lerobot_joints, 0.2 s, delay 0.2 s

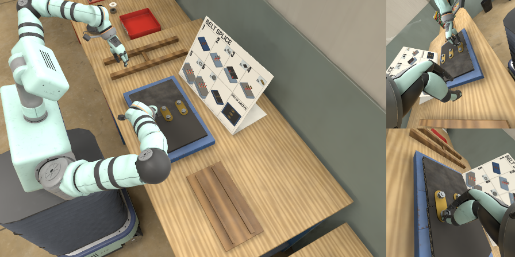R joints 125 61 -104 130 80 -49 78, 442 -34 912, -1 -1 -100, 71 70 -2, 4, tips 13 29 105, 13 53 105, 5 37 54. L joints 122 106 -95 125 144 -64 -10, 427 247 1000, 0 -1 -100, -43 90 -1, 17, tips 13 -19 104, 13 -61 105, 5 -37 62. Torso joints 153. Base. Camera 287 -716 1887, 25 50 -83, 90 -44 0
{"right_j1.pos": 125.2, "right_j2.pos": 60.8, "right_j3.pos": -103.6, "right_j4.pos": 130.0, "right_j5.pos": 80.3, "right_j6.pos": -49.4, "right_j7.pos": 78.4, "right_grip.pos": 5, "right_thumb_x.pos": 12.8, "right_thumb_y.pos": 28.9, "right_thumb_z.pos": 104.7, "right_index_x.pos": 13.3, "right_index_y.pos": 53.4, "right_index_z.pos": 105.0, "right_middle_x.pos": 5.3, "right_middle_y.pos": 36.9, "right_middle_z.pos": 53.6, "left_j1.pos": 121.6, "left_j2.pos": 105.8, "left_j3.pos": -95.3, "left_j4.pos": 125.4, "left_j5.pos": 143.6, "left_j6.pos": -63.9, "left_j7.pos": -10.0, "left_grip.pos": 22, "left_thumb_x.pos": 13.0, "left_thumb_y.pos": -18.6, "left_thumb_z.pos": 104.2, "left_index_x.pos": 12.6, "left_index_y.pos": -60.6, "left_index_z.pos": 105.2, "left_middle_x.pos": 5.4, "left_middle_y.pos": -36.5, "left_middle_z.pos": 62.1, "t1.pos": 152.7, "forward.pos": 0.0, "left.pos": 0.0, "turn_left.pos": 0.0}

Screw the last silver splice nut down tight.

{"right_j1.pos": 136.0, "right_j2.pos": 44.9, "right_j3.pos": -108.3, "right_j4.pos": 129.3, "right_j5.pos": 93.1, "right_j6.pos": -80.9, "right_j7.pos": 144.2, "right_grip.pos": 0, "right_thumb_x.pos": 13.8, "right_thumb_y.pos": 38.8, "right_thumb_z.pos": 101.1, "right_index_x.pos": 14.9, "right_index_y.pos": 42.8, "right_index_z.pos": 101.5, "right_middle_x.pos": 5.3, "right_middle_y.pos": 36.9, "right_middle_z.pos": 53.1, "left_j1.pos": 121.6, "left_j2.pos": 105.8, "left_j3.pos": -95.3, "left_j4.pos": 125.4, "left_j5.pos": 143.6, "left_j6.pos": -63.9, "left_j7.pos": -10.0, "left_grip.pos": 21, "left_thumb_x.pos": 13.3, "left_thumb_y.pos": -18.1, "left_thumb_z.pos": 104.1, "left_index_x.pos": 12.5, "left_index_y.pos": -60.3, "left_index_z.pos": 105.2, "left_middle_x.pos": 5.4, "left_middle_y.pos": -36.5, "left_middle_z.pos": 61.6, "t1.pos": 152.7, "forward.pos": 0.0, "left.pos": -0.1, "turn_left.pos": 0.0}
